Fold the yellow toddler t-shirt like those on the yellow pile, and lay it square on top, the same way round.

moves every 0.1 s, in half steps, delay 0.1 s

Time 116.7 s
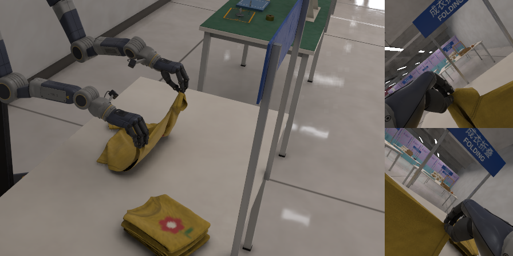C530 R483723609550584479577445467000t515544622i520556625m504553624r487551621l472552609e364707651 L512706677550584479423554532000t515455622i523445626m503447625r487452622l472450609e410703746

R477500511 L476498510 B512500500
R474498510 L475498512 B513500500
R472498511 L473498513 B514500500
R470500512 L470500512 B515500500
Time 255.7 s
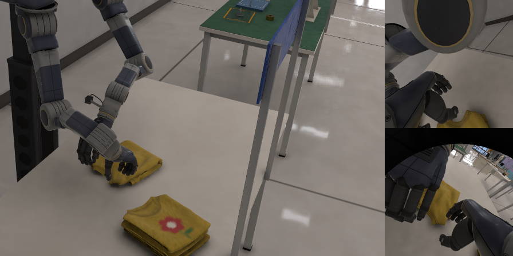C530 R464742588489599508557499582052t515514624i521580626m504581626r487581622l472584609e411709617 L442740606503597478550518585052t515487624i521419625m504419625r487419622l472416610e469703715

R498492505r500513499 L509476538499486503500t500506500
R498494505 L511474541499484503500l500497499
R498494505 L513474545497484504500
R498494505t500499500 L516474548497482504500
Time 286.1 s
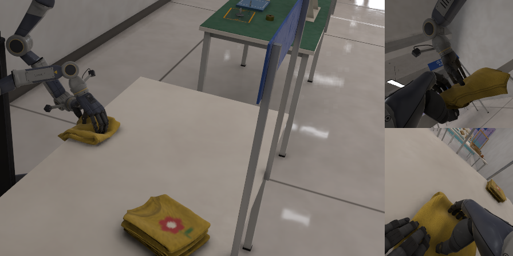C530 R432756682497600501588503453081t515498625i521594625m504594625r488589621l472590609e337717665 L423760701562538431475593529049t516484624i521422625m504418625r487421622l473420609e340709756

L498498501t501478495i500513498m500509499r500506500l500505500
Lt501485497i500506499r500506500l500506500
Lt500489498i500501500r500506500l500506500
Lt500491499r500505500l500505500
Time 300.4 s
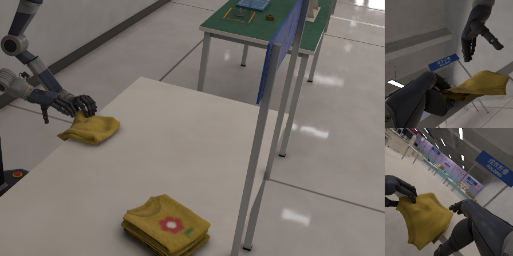C530 R400745670546589497588454493096t515488623i521604625m504606625r487607622l473602604e278706685 L420758703562538431475593528007t516461622i521440625m504439625r487443622l473442609e332712764

R490532485501514493500
R491530491501510493500
R494526496499506489500
R496522500498504487500
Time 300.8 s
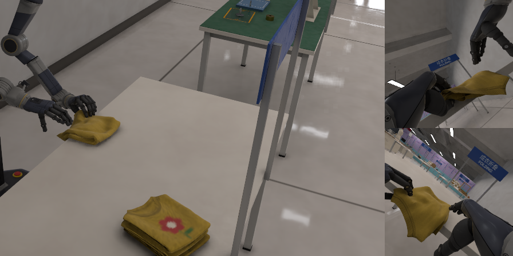C530 R399751667552585494584448485096t515488623i521604625m504606625r487607622l473602604e276704685 L420758703562538431475593528007t516461622i521440625m504439625r487443622l473442609e332712764

R496520500497502488500
R496520500497500488500
R495520504497498486500
R495518504497498486500
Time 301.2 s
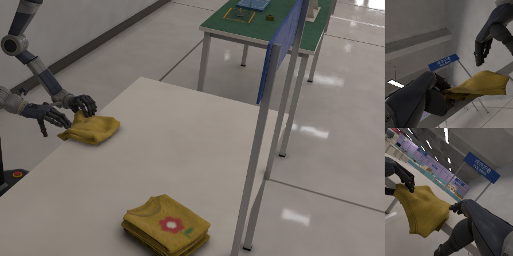C530 R398756668560580492579440486096t515488623i521604625m504606625r487607622l473602604e275704677 L420758703562538431475593528007t516461622i521440625m504439625r487443622l473442609e332712764

R494516505496496487500
R493516508496496487500
R493516508497496486500
R493516508499494485500
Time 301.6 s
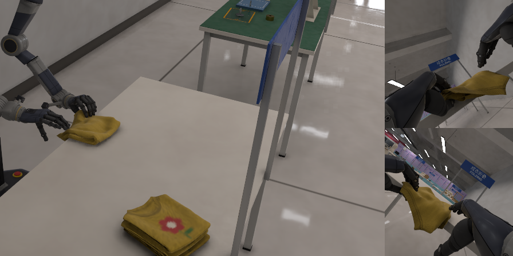C530 R397759669568573491572431490096t515488623i521604625m504606625r487607622l473602604e275705671 L420758703562538431475593529007t516461622i521440625m504439625r487443622l473442609e332712764

R492514511499494485500
R488514512497494486500e510504475
R487512511497494486500
R486510509499492485500
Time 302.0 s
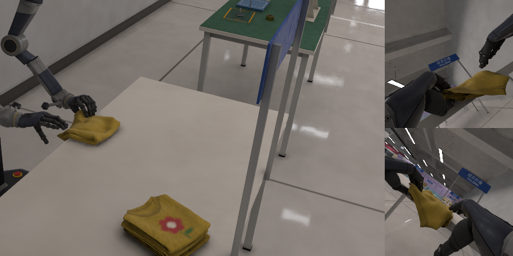C530 R396762671576564494564423495096t515488623i521604625m504606625r487607622l473602604e277706665 L420758703562538431475593529007t516461622i521440625m504439625r487443622l473442609e332712764

R486510509499492485500
R486508509499494485500
R486506509500494482500
R486506509500492482500
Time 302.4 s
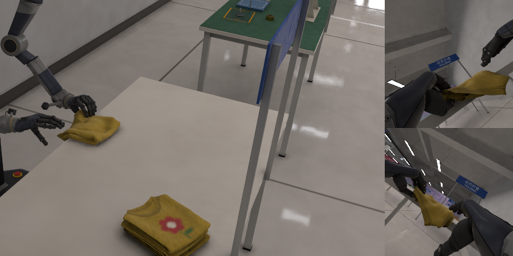C530 R393763673584554498554416498096t515488623i521604625m504606625r487607622l473602604e280707663 L420758703562538431475593529007t516461622i521440625m504439625r487443622l473442609e332712764

R486504507500492482500
R487502504500494482500
R487500502500496482500
R488496503500496482500
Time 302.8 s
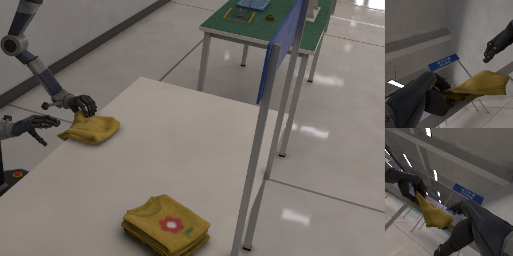C530 R390763674591541502541409501096t515488623i521604625m504606625r487607622l473602604e285709663 L420758703562538431475593529007t516461622i521440625m504439625r487443622l473442609e332712764

R492498502501498488500
hold
hold
hold
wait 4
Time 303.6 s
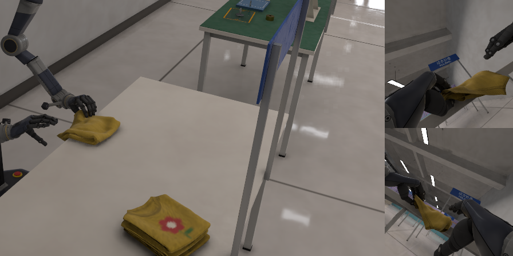C530 R390763674593537503537407501096t515488623i521604625m504606625r487607622l473602604e286710663 L420758703562538431475593529007t516461622i521440625m504439625r487443622l473442609e332712764

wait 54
R505498502
R513496500
R521494498
R524494499
R529494499
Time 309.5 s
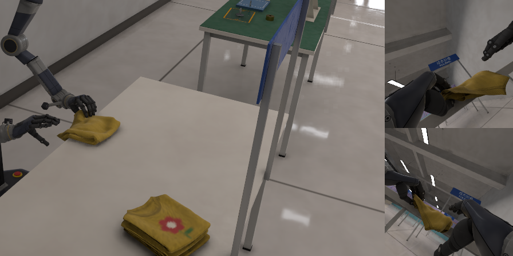C530 R393762674593537503537407501096t515488623i521604625m504606625r487607622l473602604e288711664 L420758703562538431475593529007t516461622i521440625m504439625r487443622l473442609e332712764

R533496500
R536496500
R537498498
R537498498
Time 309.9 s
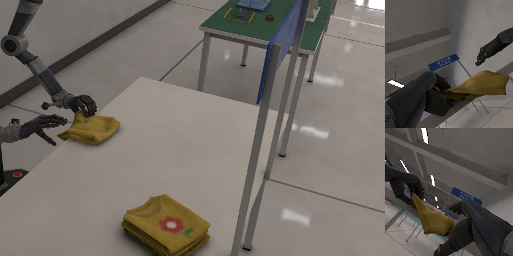C530 R401761673593537503537407501096t515488623i521604625m504606625r487607622l473602604e293713666 L420758703562538431475593529007t516461622i521440625m504439625r487443622l473442609e332712764

R535498499
R533496500
R533496500
R530498499
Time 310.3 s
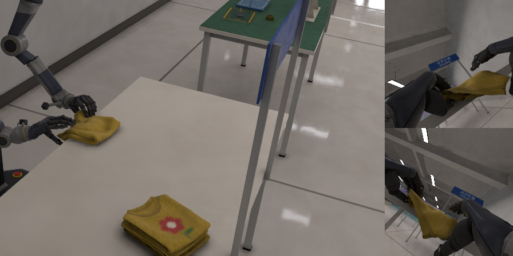C530 R409761673593537503537407501096t515488623i521604625m504606625r487607622l473602604e299715668 L420758703562538431475593529007t516461622i521440625m504439625r487443622l473442609e332712764

R527498500
R521498501
R515498499
hold
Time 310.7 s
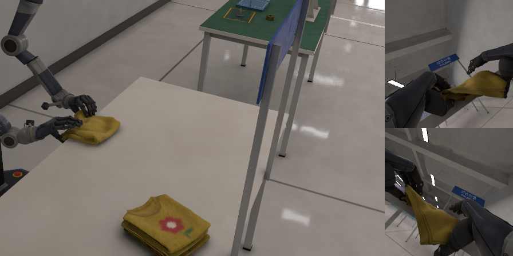C530 R415761672593537503537407501096t515488623i521604625m504606625r487607622l473602604e303716671 L420759703562538431475593529007t516461622i521440625m504439625r487443622l473442609e332712764

R502500499
hold
hold
hold
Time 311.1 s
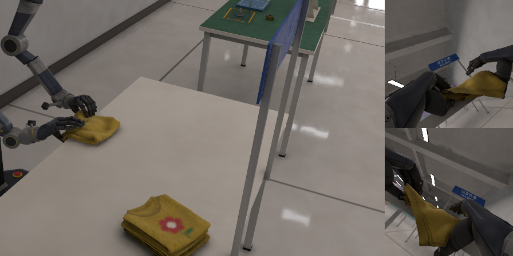C530 R415761672593537503537407501096t515488623i521604625m504606625r487607622l473602604e303716671 L420758703562538431475593529007t516461622i521440625m504439625r487443622l473442609e332712764

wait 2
R495496503t500506501i500498500m500497500r500497500l499497502
R490494503t500515501i500490500m500489500r500489500l499491504
R489494501i500490500m500488500r500488500l500494503
R492494502t500506500i501492499m500488500r500489500l500495502
R495496503t500503500m500495500r500495500
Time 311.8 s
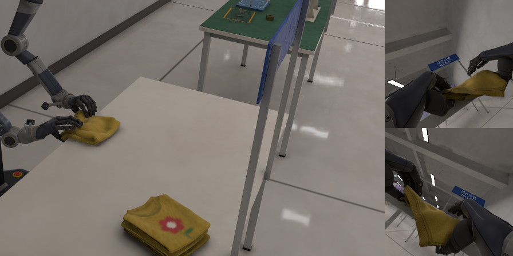C530 R414760672593537503537407501078t515501624i521593626m504596625r488596622l473593608e301715669 L420758703562538431475593529007t516461622i521440625m504439625r487443622l473442609e332712764

Rt500504500m501500500r500494500l500497501
Rt500502500i500499500m500498500r500498500l500499500
R498500501
hold
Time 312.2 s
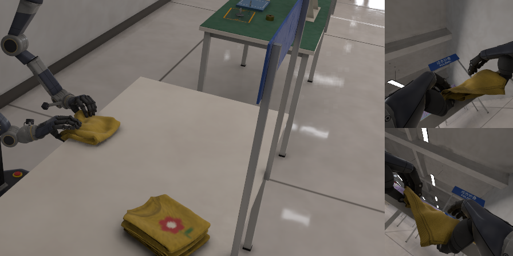C530 R413760673593537503537407501073t515504624i521591625m504592625r488590622l473591608e301715669 L420758703562538431475593529007t516461622i521440625m504439625r487443622l473442609e332712764

Rl500501500
R498498501t500505500i500495500m500496500r500496500l500492501
R494496501t500513500i500487500m500488500r500488500l500490501
R490496503t500513500i500487500m500488500l500487501
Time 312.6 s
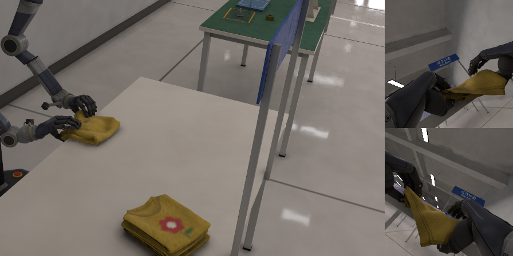C530 R413760673593537503537407501063t515508624i521586625m504586625r488586622l473585609e300715669 L420758703562538431475593528007t516461622i521440625m504439625r487443622l473442609e332712764

R488496503t500505500i500493500m500492500r500493500l500498500
R488494503t500514498i500493499m500497499r500495500l500496500
R488494503t502529494i499486498m500493499r500495500l500497500
R488496503t503539488i499480496m500490498r500495500l500495500
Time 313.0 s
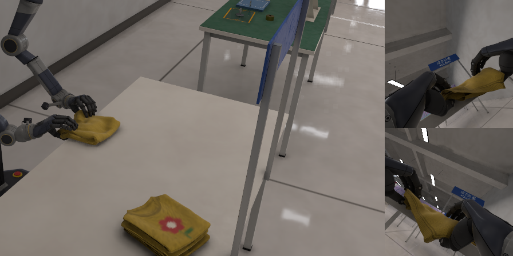C530 R411759673593537503537407501035t516525623i521573624m504577625r488577622l472579609e298714668 L420758703562538431475593528007t516461622i521440625m504439625r487443622l473442609e332712764

Rt502528491i499484497m500489498r500493500l500494500
Rt500509498m500492499r500491500l500491500
Rt499496503i500495500m500496500r500491500l500491500
Rt499493504i500496500m500498501r500492500l500492500
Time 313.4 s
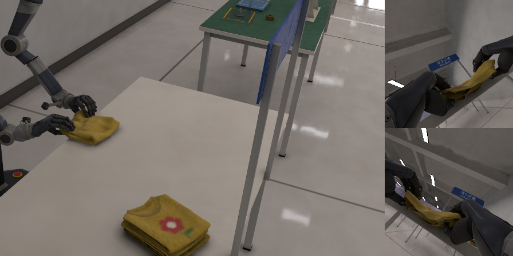C530 R410759673593537503537407501007t517543619i520564624m504567624r488568622l472569609e297714667 L420758703562538431475593529007t516461622i521440625m504439624r487443622l473442609e332712764

Rt499493503i501498500r500494500l500495500
Rt499494502i501499500m500499501r500495500l500496500
Rt499495502i500500501
Rt500496502i500501501
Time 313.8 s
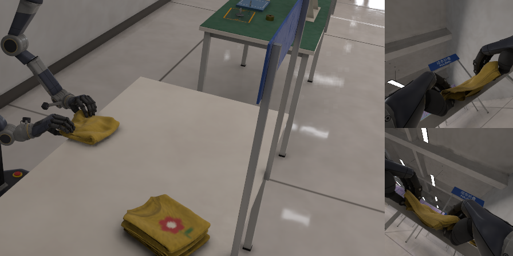C530 R410759673593537503537407501014t515535623i521563624m504565625r488562622l472564609e297714667 L420758703562538431475593529007t516461622i521440625m504439624r487443622l473442609e332712764

Rt500497501r500498499l500498500
Rm500499500r500497499
hold
Rt500499500
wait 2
Rt500503500i500498500
R498498501t501512497i500494499m500497500
Rt502522492i499488496m500494498
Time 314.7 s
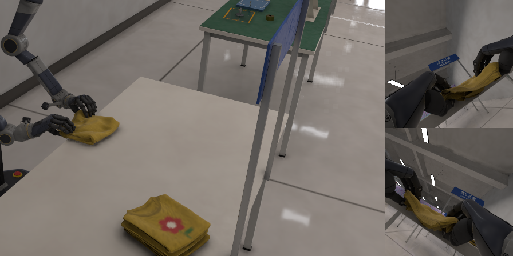C530 R410759673593537503537407501014t516534623i521562625m504564625r487560622l472562609e297714667 L420758703562538431475593529007t516461622i521440625m504439624r487443622l473442609e332712764

R500498500t503527488i499485495m500492497r500498500l500498500
Rm500493497r500497500
Rt502520491
R498498501i500485495l501499500
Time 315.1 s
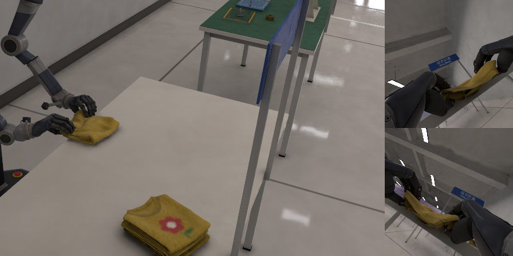C530 R410758673593537503537407501004t516541621i520560625m504560624r487559622l472560609e297714667 L420758703562538431475593528007t516461622i521440625m504439624r487443622l473442609e332712764

Rt503521490m501493498r500497499l501498500
R500498500
Ri499484494r500496499
Rt502522490l500499500
R498500501m500493497
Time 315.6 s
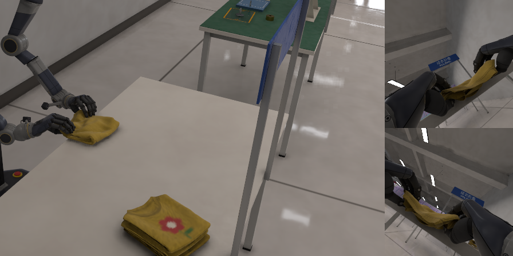C530 R410758673593537503537407501004t516541622i520560625m504559624r487558622l473557609e297714667 L420758703562538431475593529007t516461622i521440625m504439624r487443622l473442609e332712764

hold
Ri499483494m500492497l500499500
Rt502523489r501497500
hold
R498496501r501496499l500499500 L500496500501500502500
R498492501499500503500 L500490500
R498486501500500504500 L500484500504500503500
R498480501500500504500i500482493r500497499 L500480500504500503500
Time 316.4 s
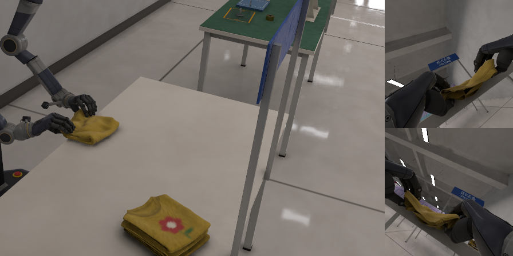C530 R410757673592538503538408501004t516541622i520560625m504559625r488557622l473556609e295713666 L420757703561539431474592529006t516461622i521440625m504439624r487443622l473442609e330712763

R500478500500500504500m500492497e481490483 L500478500504500503500t500493498
R500476500500500504500 L500476500504500503500
R498480501500500504500t503524489 L499478503504500503500
R498484501500500504500 L499482503504500503500i499507498
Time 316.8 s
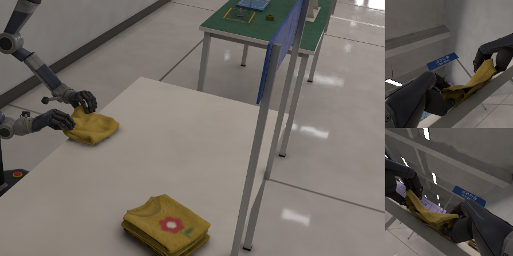C530 R410753673591542503542409501003t516541622i519560625m504559625r487555622l473556609e291712664 L421753703560543433472590532006t516461622i521440625m504439624r487443622l473442609e326710763

R498488501499500503500 L499488503r500501500
Rr500498500l500499500
Lt500492497m500503499l500501500
L500500500
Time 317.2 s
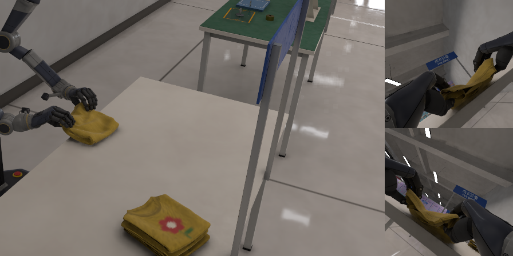C530 R410751673590543503543410501003t516541622i519560625m504559625r487555622l472555609e289711663 L421751703560544433471590534006t516461622i521441625m504439624r487444622l472442609e325709763

hold
hold
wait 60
R498508501 L499506503
R498516501499500498500 L499516503497500499500
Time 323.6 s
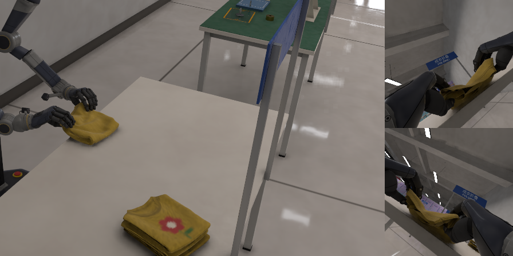C530 R410751673590543503543410501003t516541622i519560625m504559625r487555623l472555609e290711663 L421751703560544433471590534006t516461622i521441625m504440624r487444622l472443609e325709763

R499520503500500496500 L500522500496500497500
R499524503 L500524500
R498522501501500497500 L500522500497500499500
R498518501 L501518502497500499500
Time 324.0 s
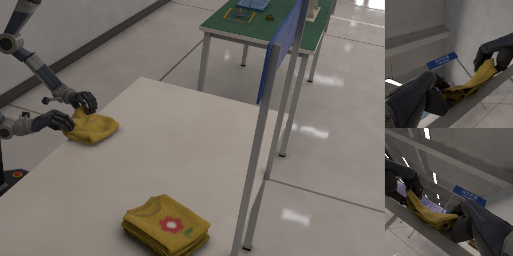C530 R410756673591541503541409501003t516541622i519560625m504559625r487555623l472555609e294713665 L421756703560542432472591532006t516461622i521441625m504440624r487444622l472443609e330711763

L498510501
hold
L498500501
R498502501
hold
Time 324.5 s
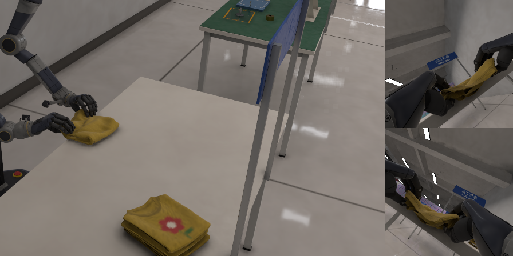C530 R410758673591540503540409501003t516541622i519560625m504559625r487556623l472555609e295713665 L421758703561541432473591531006t516461622i521441625m504440624r487444622l472443609e331712763

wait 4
R500502500t503522490i501484494m500494497r500499499l500502501
Rt500502499i501500500m500507501r500511501l497514503
R498504501t499473503i501523501m500526501r500530501l497529501
R496504500t499459502i500530501m500532501r500534499l500534497
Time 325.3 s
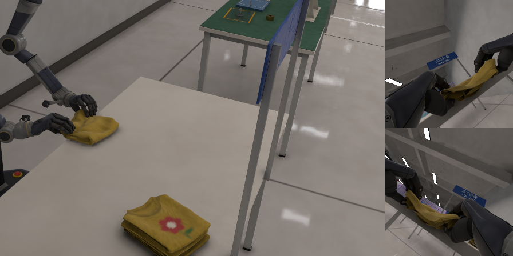C530 R410759673591541503541409501013t516538623i521564626m504567626r487567624l470568612e295713666 L421758703561541432473591531006t516461622i521441625m504440624r487444622l472443609e331712763

R496500500499502498500t499457500i500530499m500526499r501526498l501523497
R496500500t500477499i500517498m500514499r501514497l502511497
R496498500t500493499l502505498
R493498499l502504498
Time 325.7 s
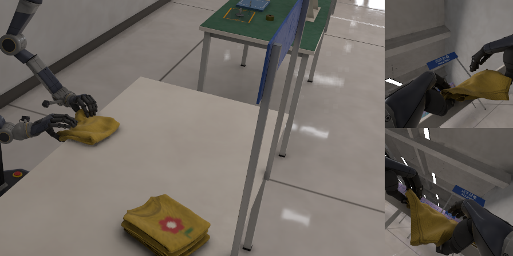C530 R409759673592540502540408501081t515498624i521594625m504594626r488594621l471592608e295713666 L421758703561541432473591531006t516461622i521441625m504440624r487444622l472443609e331712763

R488500494501498502500l501503499
R484498485500498504500l500502499
R474496475500500504500
R466496466500500504500
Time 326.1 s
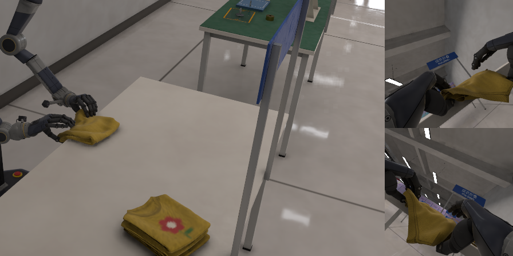C530 R405759669590543503543409501080t515499624i521595625m504594626r488595621l473594607e291712664 L421758703561541432472591531006t516461622i521441625m504440624r487444622l472443609e331712763

R466496463500500504500
R468496467499500503500
R475496472499500503500
R484492481500502504500
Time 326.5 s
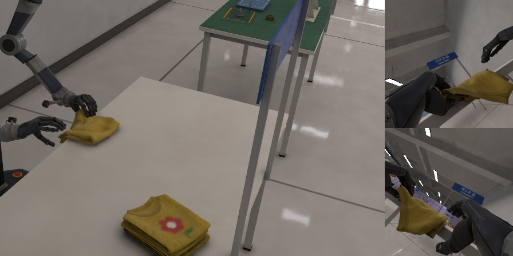C530 R398758662589545503545411501080t515499624i521595625m504594626r488595621l473592608e285709661 L421758703561541432473591531006t516461622i521441625m504440624r487444622l472443609e331712763

R492484493499502512500
R500474500500502518500
R504460503501504520500
R506448504499504521500
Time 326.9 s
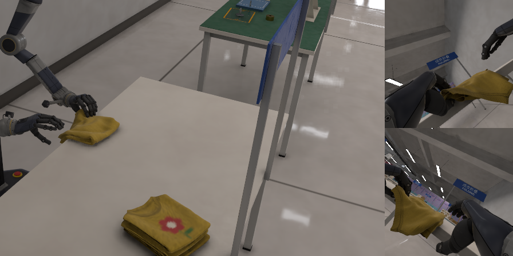C530 R398753661583556501556417500080t515499624i521595625m504594626r488595621l473592608e278704659 L421758703561541432473591531006t516461622i521441625m504440624r487444622l472443609e331712763

R508442507499504521500
R510442506498504519500
R512450506498502519500
R514462506499504521500
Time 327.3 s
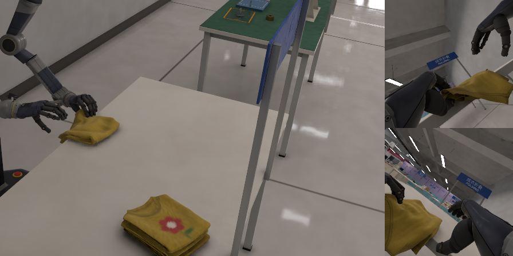C530 R400741662573568499568427499080t515499624i521595625m504594626r488595621l473592608e272701660 L421758703561541432473591531006t516461622i521441625m504440624r487444622l472443609e331712763

R520472513502510523500
R527480518504514527500
R535484525503514530500
R543486528503514530500
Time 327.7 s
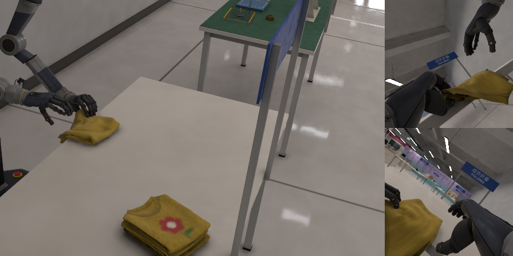C530 R405737665558581495581442491080t515499624i521595625m504594626r488595621l473592608e277706674 L421758703561541432473591531006t516461622i521441625m504440624r487444622l472443609e331712763

R551486527503514530500
R552488526503514530500
R548492526503516530500
R544496526505516529500
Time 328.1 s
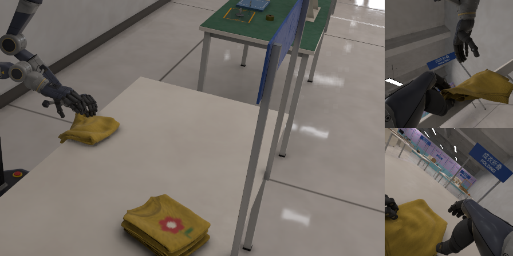C530 R416735671538592492590462479080t515499624i521595625m504594626r488595621l473592608e297714680 L421758703561542432472591531006t516461622i521441625m504440624r487444622l472443609e331712763

R537498522505514524500
R533504522506512522500
R530508521506512522500
R529512519508512521500
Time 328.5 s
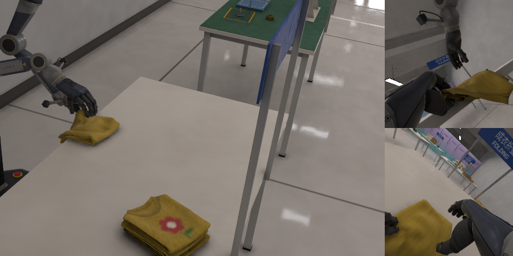C530 R424736675520598494592479468080t515499624i521595625m504594626r488595621l473592608e316717673 L421758703561542432472591531006t516461622i521441625m504440624r487444622l472443609e331712763

R528516517508512521500
R526518516508512521500
R525522515507512519500
R522524514506510517500
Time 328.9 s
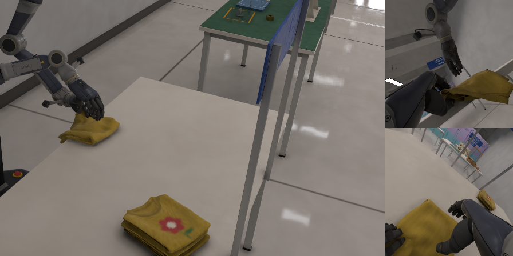C530 R429741678504600499591496458080t515499624i521595625m504594626r488595621l473592608e331715669 L421758703561542432472591531006t516461622i521441625m504440624r487444622l472443609e331712763

R512514507503506512500
R502502504
hold
hold
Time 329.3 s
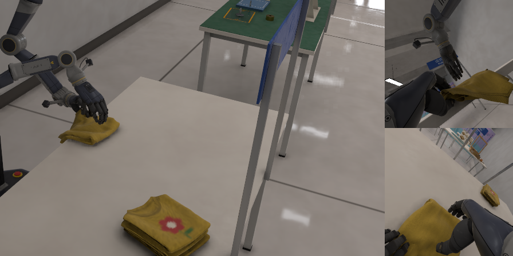C530 R431743680499600500590501456080t515499624i521595625m504594626r488595621l473592608e335714669 L421758703561541432472591531006t516461622i521441625m504440624r487444622l472443609e331712763

hold
R500506500
R499514498
R499520498
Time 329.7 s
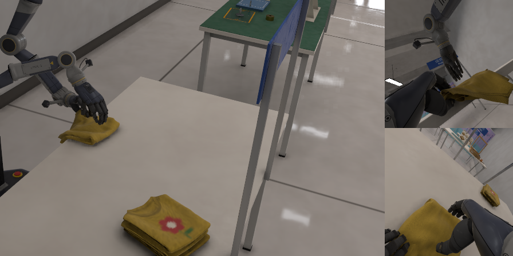C530 R431744679499600500590501456080t515499624i521595625m504594626r488595621l473592608e335715669 L421758703561541432472591531006t516461622i521441625m504440624r487444622l472443609e331712763

R499522498501500502500
R497526499
R500528500
R500528500
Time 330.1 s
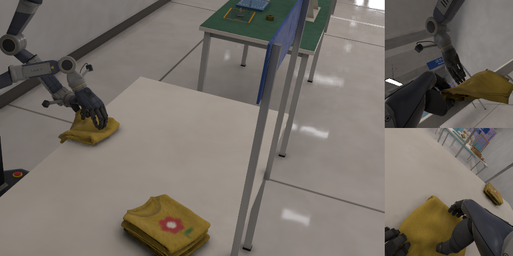C530 R431750679498600501590502456080t515499624i521595625m504594626r488595621l473592608e334715669 L421758703561541432472591531006t516461622i521441625m504440624r487444622l472443609e331712763

R498524501
R497518499
R499514498501500502500
R500508500
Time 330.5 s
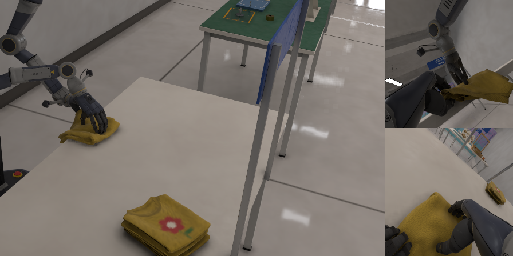C530 R431755679497600501590503456080t515499624i521595625m504594626r488595621l473592608e333715669 L421758703561541432473591531006t516461622i521441625m504440624r487444622l472443609e331712763

hold
Rr500500501
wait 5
Rr499499500
Lt501489496i500509497m500503499
Rr500499499 Le501498484
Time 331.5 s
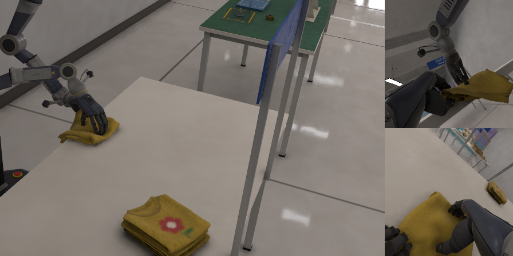C530 R431755679497600501590503456080t515499624i521595625m504594626r487595622l473592608e334715669 L421758703561541432473591531006t516461622i521441625m504440624r487444622l472443609e331712763

Le501496470
Lt501488496m500504499e502496468
Le504494467
Rr500501500 Lr500501500e505494464
